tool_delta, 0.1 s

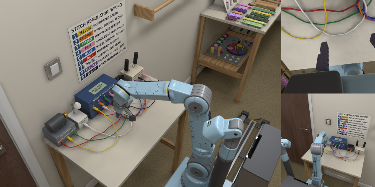R -117 951 887, -18 97 14, 59 0 80, 72. Base. Camera 1939, 0 67 74, 100 1 0

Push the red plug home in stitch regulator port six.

R457487489500500500500 B500500500
